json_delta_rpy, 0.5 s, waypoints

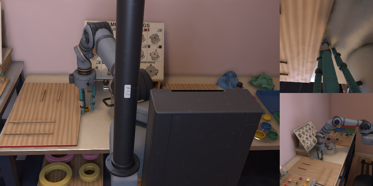R 580 300 19, 0 0 -100, 86 -51 0, 39. Base. Camera -600 219 864, 83 -12 -54, -11 -99 7

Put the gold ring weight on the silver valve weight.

{"arm": {"position": {"x": -0.1, "y": 0.1, "z": 0.1}, "grip": 0.22}, "base": {"forward": 0.0, "left": 0.2, "turn_left": 0.0}}
